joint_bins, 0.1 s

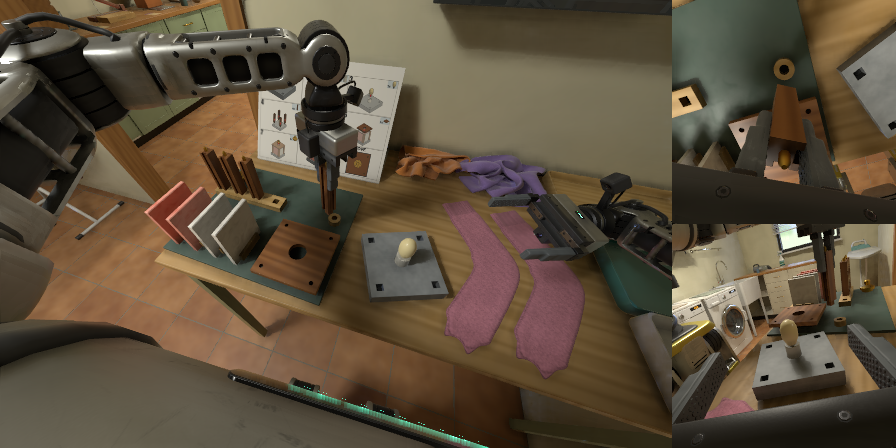R joints 57 49 -74 55 -17 101 -111, 437 -236 142, -28 96 -1, 96 28 0, 110. L joints 93 34 -91 98 93 -91 28, 450 121 167, 0 0 -100, -59 -81 0, 23. Torso joints 463. Base. Head 14 52. Camera 113 18 469, 60 15 -79, 24 -97 0

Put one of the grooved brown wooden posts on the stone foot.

128 128 128 128 128 128 128 255 128 123 128 128 128 128 148 0 128 128 128 128 128 128
